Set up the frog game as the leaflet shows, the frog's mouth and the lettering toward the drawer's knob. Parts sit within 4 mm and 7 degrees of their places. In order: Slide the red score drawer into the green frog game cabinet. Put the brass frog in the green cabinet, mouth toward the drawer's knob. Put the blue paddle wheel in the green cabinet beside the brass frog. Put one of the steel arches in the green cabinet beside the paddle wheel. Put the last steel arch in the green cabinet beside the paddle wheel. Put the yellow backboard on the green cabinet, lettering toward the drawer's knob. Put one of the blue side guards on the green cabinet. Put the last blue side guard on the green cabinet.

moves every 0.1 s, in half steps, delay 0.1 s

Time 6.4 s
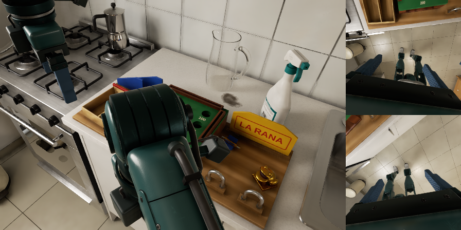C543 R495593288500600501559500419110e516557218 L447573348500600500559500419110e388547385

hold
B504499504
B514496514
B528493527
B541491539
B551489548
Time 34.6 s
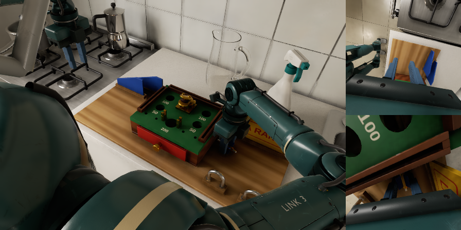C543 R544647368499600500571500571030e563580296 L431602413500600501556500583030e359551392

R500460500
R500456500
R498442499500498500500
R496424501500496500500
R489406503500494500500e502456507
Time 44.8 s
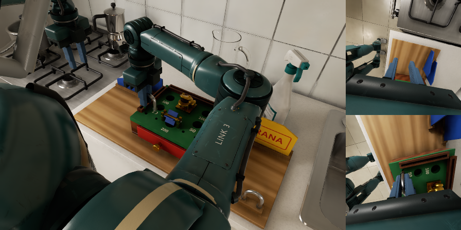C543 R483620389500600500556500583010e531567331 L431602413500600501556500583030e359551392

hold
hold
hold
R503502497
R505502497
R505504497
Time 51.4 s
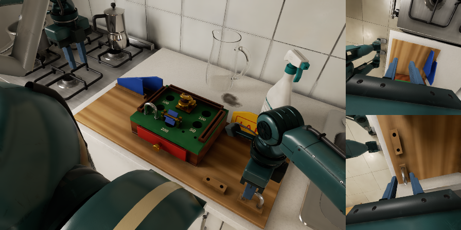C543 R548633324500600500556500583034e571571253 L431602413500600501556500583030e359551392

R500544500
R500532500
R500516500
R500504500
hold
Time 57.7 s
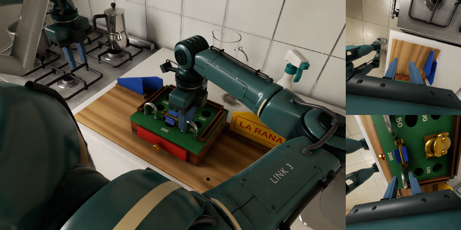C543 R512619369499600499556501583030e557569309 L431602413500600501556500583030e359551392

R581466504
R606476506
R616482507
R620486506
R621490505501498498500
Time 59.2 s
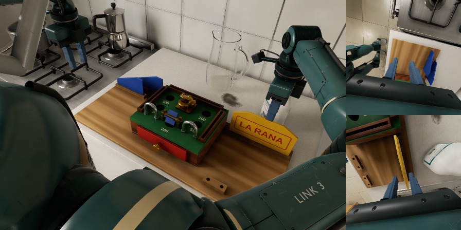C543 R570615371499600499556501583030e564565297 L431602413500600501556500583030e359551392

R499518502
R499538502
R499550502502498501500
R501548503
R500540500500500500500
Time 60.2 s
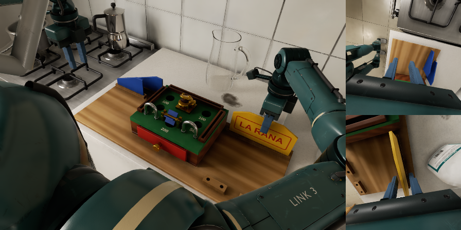C543 R570628372499600500555501583030e564571297 L431602413500600501556500583030e359551392

hold
R500500500
hold
hold
hold
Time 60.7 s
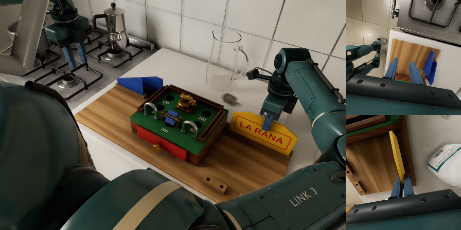C543 R570628372499600500555501583006e564571297 L431602413500600501556500583030e359551392

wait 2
R500484500
R500468500
R499450502
R497438501
R492418506e498458506 Le500502500
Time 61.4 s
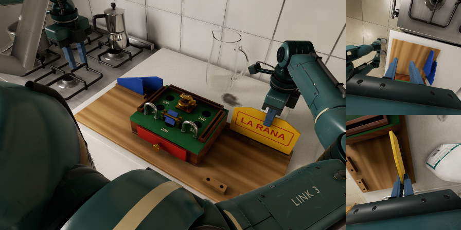C543 R570622372499600500555501583006e564569297 L431602413500600501556500583030e359551392

R485400512e492448512
R470392521
R453400533
R436420546
R422440558
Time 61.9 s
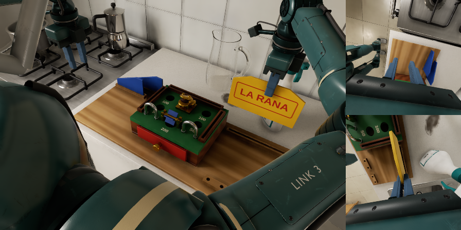C543 R564597376499600500555501583006e561557303 L431602413500600501556500583030e359551392

R409470564500502500500
R404494567e440488566
R405516569e434496564
R408530566e432506559
R415544560e434514554
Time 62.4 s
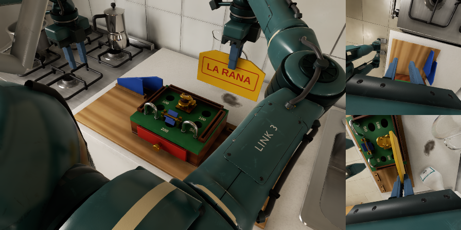C543 R540590393499600499556501583006e545552321 L431602413500600501556500583030e359551392

R425548555e434520545
R449546540
R472542522
R491534509
R497528501
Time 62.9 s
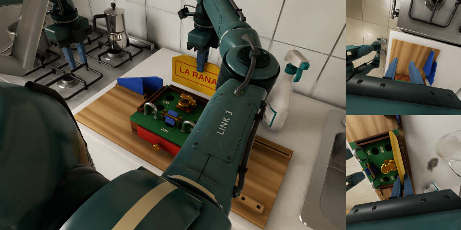C543 R524602406499600499556501583006e531557332 L431602413500600501556500583030e359551392

R500514500
hold
hold
R497502501
R497506503
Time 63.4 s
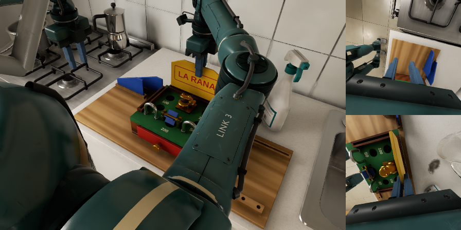C543 R523605406499600500556501583006e531559332 L431602413500600501556500583030e359551392

R499508504
R499506502
R500504500
R500506500
R502508501
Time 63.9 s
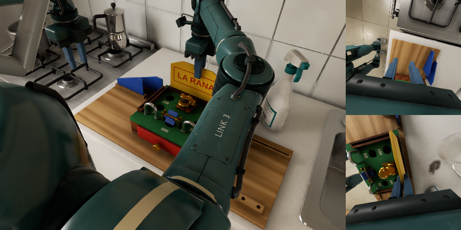C543 R523607407499600500556501583006e530560332 L431602413500600501556500583030e359551392

R502508501
R500506500
hold
hold
hold
R500504500
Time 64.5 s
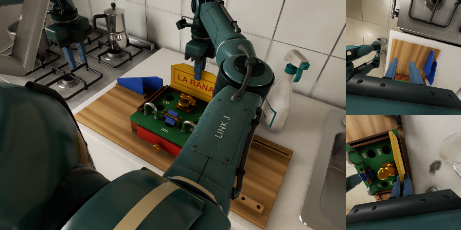C543 R523609407499600500556501583006e530561332 L431602413500600501556500583030e359551392

R500508500
R500508500
R502506501
hold
hold
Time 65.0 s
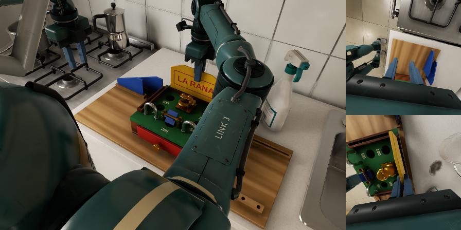C543 R523610407499600500556501583006e530562332 L431602413500600501556500583030e359551392

R500502500500500500517
hold
hold
hold
hold
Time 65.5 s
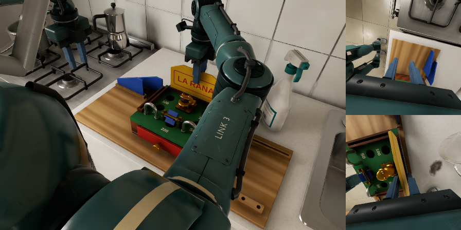C543 R523611407499600499556501583023e530562332 L431602413500600501556500583030e359551392

hold
hold
hold
R500476500 L521504520
R501452498 L543512542
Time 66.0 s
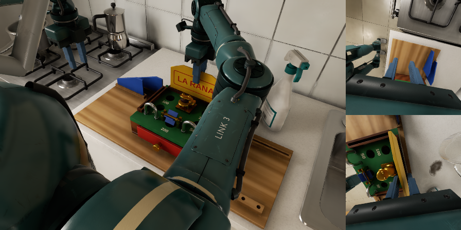C543 R523610407499600499556501583023e530562332 L432602413500600501556500583030e359551392

R505448491 L568522563
R510458476 L582532576
R525472445e572488455 L585540581
R537484415e601496426 L579548579
R545494397e603504412 L566562566
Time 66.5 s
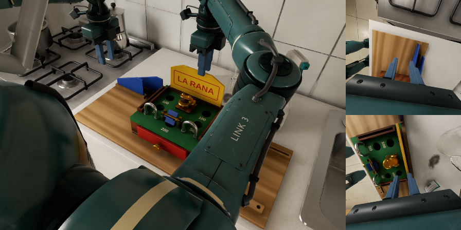C543 R527599398500600500556500583023e538557327 L451610432499600500556501583030e380550401

R546500389 L552574551
R547502385 L530566531
R548502383 L511548512
R546504382 L499526502
R545504384e550508388
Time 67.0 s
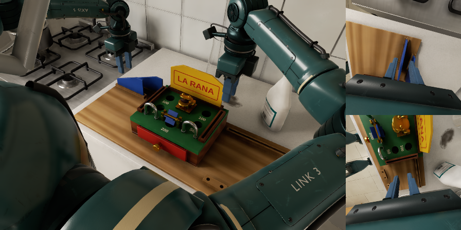C543 R539599368500600500556500583023e562559301 L460625441499600500556500583030e396557405

R547506385e540506387
R547506385e529506381
R545508391e519508386 Le502498501
R539508403e510508394 L500500500
R530506428
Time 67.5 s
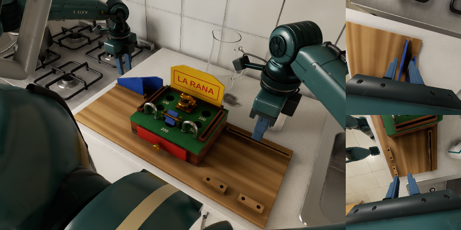C543 R551600339500600500556500583023e572562270 L460625441500600501556500583030e395558405

R520506452
R510502478
hold
hold
R500500500
L500502500
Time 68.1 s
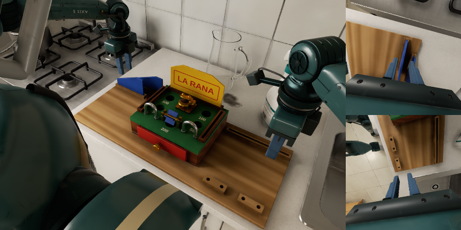C543 R555601330499600500556501583023e572562258 L460626441500600501556500583030e396558405

L500518500
L502538501
L503552499e508514501
L503554499
L501546498
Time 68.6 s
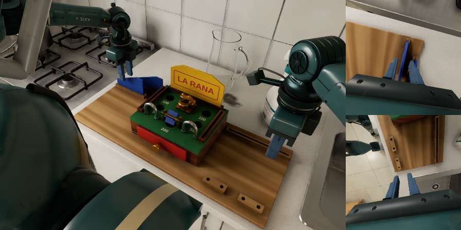C543 R555601330499600500556501583023e572562258 L461634441500600501556500583030e397561405

L500532500
L500516500
hold
L500500500
L500500500500500500469
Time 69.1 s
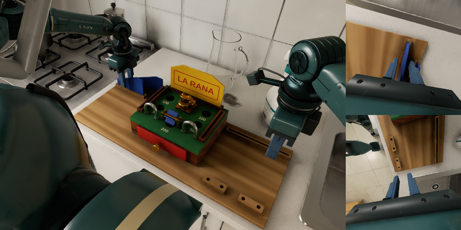C543 R555601330499600500556501583023e572562258 L461640441500600500556500583030e398564405

hold
hold
hold
hold
hold
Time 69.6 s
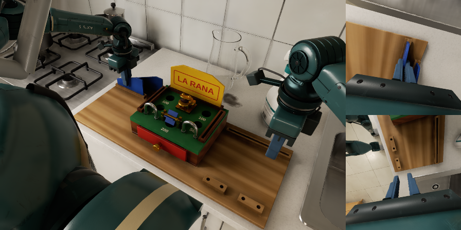C543 R555601330499600500556501583023e572562258 L461640441500600501556500583005e398564405

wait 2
L500484500
L500466500
L502452494
L508448484500496500500
L524438460500488500500
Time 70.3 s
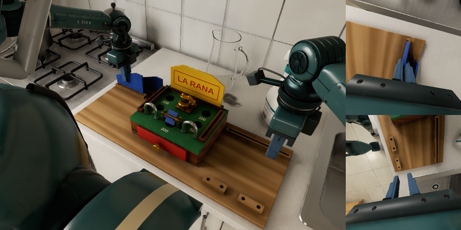C543 R555601330499600500556501583023e572562258 L461634440500600501556500583005e397561405

L538430437498478499500
L551430422498466499500
L557434418500454500500
L561440417499448502500
L565444418498446499500e549458491
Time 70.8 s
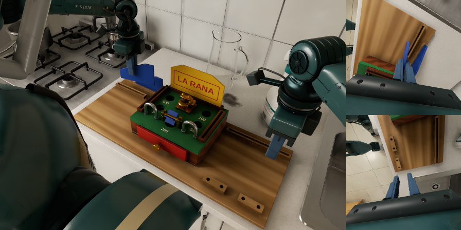C543 R555601330499600500556501583023e572562258 L471616424500600501533499594005e399552404

L568448417498446499500
L572450418500446500500
L576454418500446500500
L579456421500446500500
L583462422500446500500
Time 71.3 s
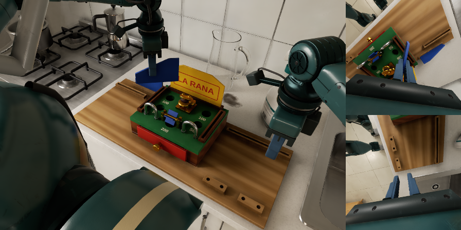C543 R555601330499600499556501583023e572562258 L490602402500600500484500599005e415542400

L589468424500446500500
L592476425501446498500
L594486428501446498500e591486442
L595510437501448498500e592502438
L592536446500452500500
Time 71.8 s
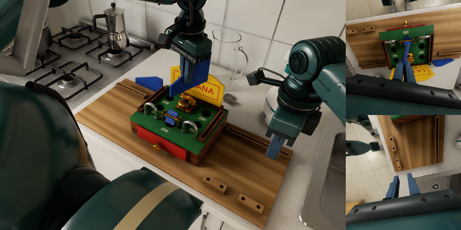C543 R555601330499600499556501583023e572562258 L514595381499600500438499579005e439536388

L572566463498462499500
L547584480501474498500
L522576492501486498500
L507558498
L501542503
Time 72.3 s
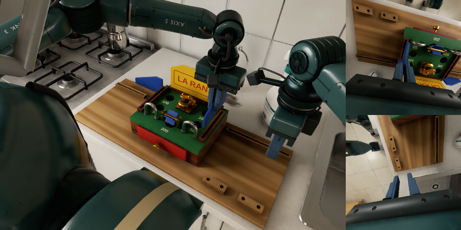C543 R555601330499600500556501583023e572562258 L530611372499600500417499556005e456546377

L500530500
L498514499
hold
L499500502
hold
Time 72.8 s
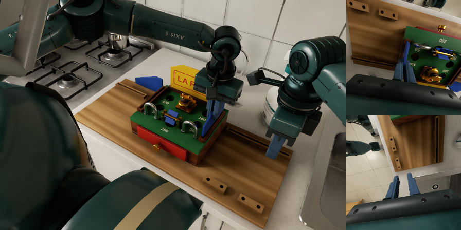C543 R555601330499600500556501583023e572562258 L530617372500600500417500556005e456549378

hold
L502504501
L501508503
L501508503
L501508503
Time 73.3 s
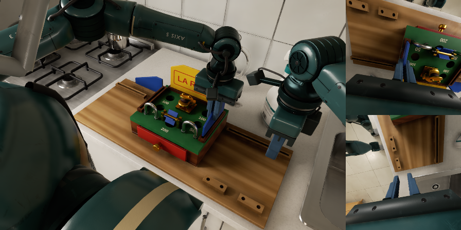C543 R555601330499600500556501583023e572562258 L530618372500600500417500556005e457550378

L499508502
L500508500
L500508500
L500510500
L499510502500500500500
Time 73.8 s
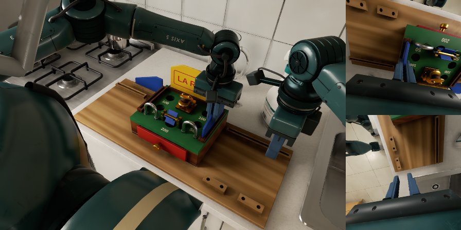C543 R555601330499600500556501583023e572562258 L530620372500600500417500556005e457551378

hold
hold
hold
L501504503
L501508503
L501508503
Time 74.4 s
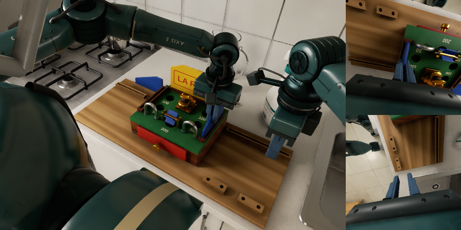C543 R555601330499600500556501583023e572562258 L530621372500600500417500556005e457552378

L501506503
hold
hold
hold
L499502502500500500517
hold
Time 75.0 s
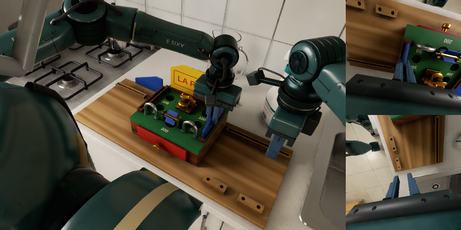C543 R555601330499600500556501583023e572562258 L530623372500600500417500556005e457552378

hold
hold
hold
hold
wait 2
L500476500
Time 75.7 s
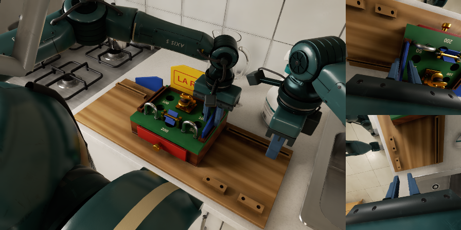C543 R555601330499600500556501583023e572562258 L530623372500600500417500556022e457553378

L500452500500500500508
L495444503
L484452509500502500500
L459466528500512500500
L435482548500524500500
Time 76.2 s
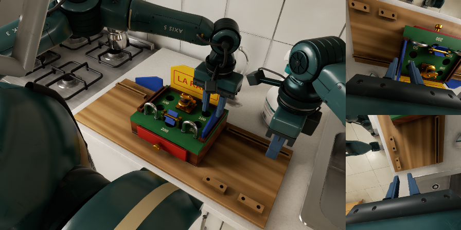C543 R555601330499600500556501583023e572562258 L529613373500600500418500557030e455547379

L422496564500542500500
L420504570500556500500
L423508573500562500500
L426512576499564502500e430506540
L431512580499566502500
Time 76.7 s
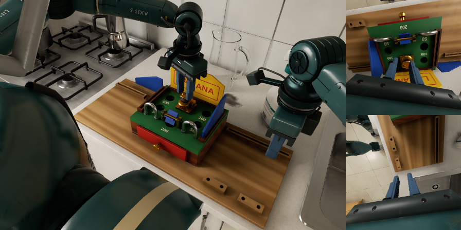C543 R555601330499600500556501583023e572562258 L509611390501600500447500585030e435544393

L436512584500566500500
L439514587500564500500
L442514590502564501500
L446516592502566501500
L450516593500564500500
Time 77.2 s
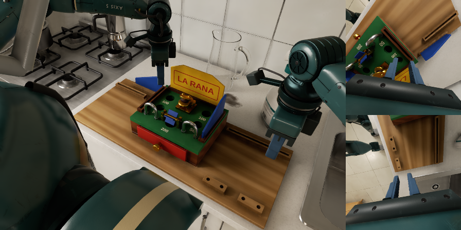C543 R555601330499600500556501583023e572562258 L492615413500600500504500600030e419549401

L452520594499562502500
L458522594502556501500
L466526582502538501500
L475528563500522500500
L486530535
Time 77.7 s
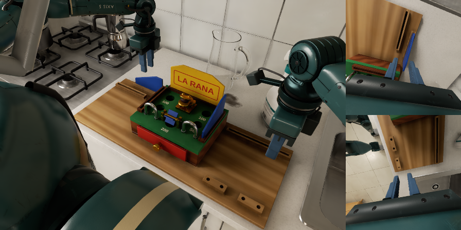C543 R555601330499600500556501583023e572562258 L480620437500600500552500585030e414556403

L495528515
L499516504502500501500
L500506500
hold
hold
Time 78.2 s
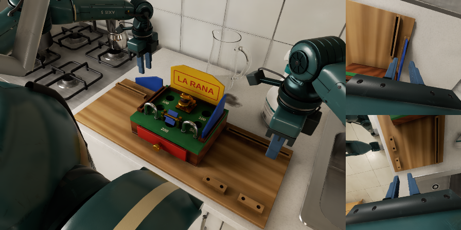C543 R555601330499600500556501583023e572562258 L478626442500600500556500583030e415560403

L497518501
L497540501
L497554501
L500556500
L500544500
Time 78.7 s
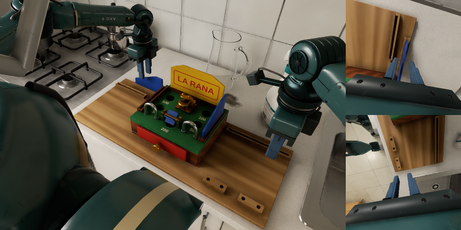C543 R555601330499600500556501583023e572562258 L478633442500600500556500583030e415563403

L501530498
L500516500
hold
hold
L500498500500500500470
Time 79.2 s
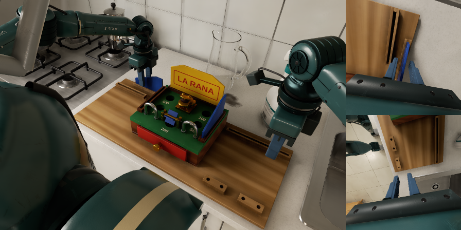C543 R555601330499600500556501583023e572562258 L478640442500600500556500583030e416567403

hold
hold
hold
hold
hold
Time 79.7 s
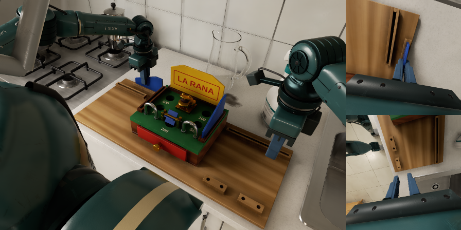C543 R555601330499600500556501583023e572562258 L478640442500600500556500583005e416567403

hold
hold
L503484499
L503466499
L501450496500494500500e494466500
L501446490500486500500
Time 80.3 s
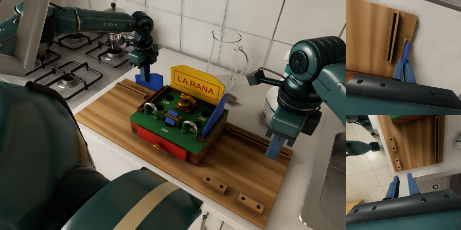C543 R555601330499600500556501583023e572562258 L478635442500600500555500583005e416565403

L503442478500466500500
L507444466498446499500
L508450458498436499500
L508458452500434500500
L506466449500432500500
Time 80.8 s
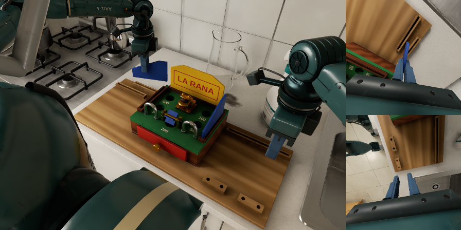C543 R555601330499600500556501583023e572562258 L480621434500600500516500599005e412555403

L507470448500432500500
L510474444498434499500
L511478442498434499500
L511484442499432502500e500474494
L511486441499432502500e504472493
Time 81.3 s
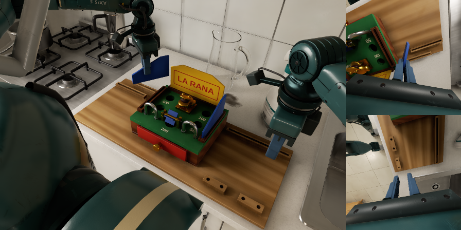C543 R555601330499600500556501583023e572562258 L482614419500600500456500590005e409548403

L513490437500436500500e504474493
L511496436498440499500e506480494
L508508446498458499500
L507520460500478500500
L505524479500490500500
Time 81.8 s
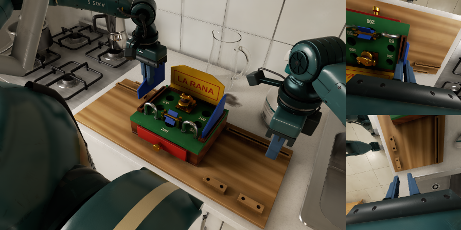C543 R555601330499600499556501583023e572562258 L484613404500600500419500558005e411543401

L502524494
L500516500
hold
hold
hold
L501504503
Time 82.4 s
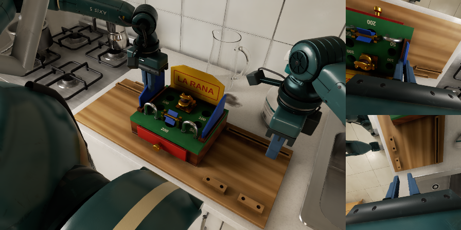C543 R555601330499600500556501583023e572562258 L485617402500600500417500556005e412544401

L501508503500502500500
L502510501
L502508501
L499508502
L499508502
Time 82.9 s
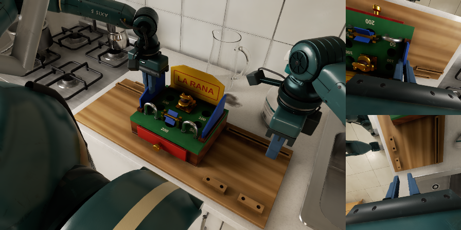C543 R555601330499600500556501583023e572562258 L485619402500600500417500556005e412545402

L500508500
L500512500
hold
hold
hold
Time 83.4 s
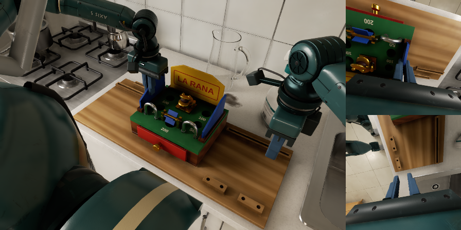C543 R554601329499600500556501583023e572562258 L485620402501600501417500556005e412546402

L499500502
L499494502
L500492500
hold
L498500499
L500506500
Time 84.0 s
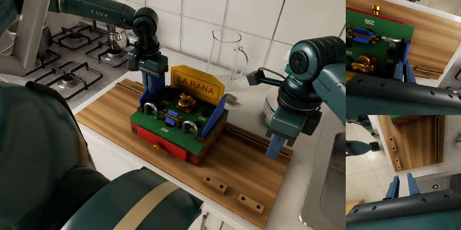C543 R555601330499600500556501583023e572562258 L485619402500600500417500556005e412545402

L500510500
L500512500
hold
hold
hold
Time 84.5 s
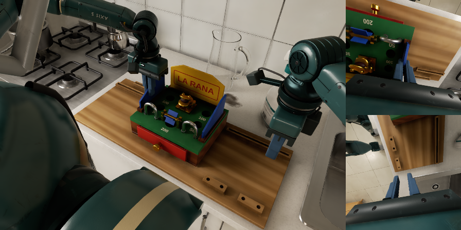C543 R555601330499600500556501583023e572562258 L485621402500600500417500556005e412546402

L500504500
L500508500
L500508500
L500506500
hold
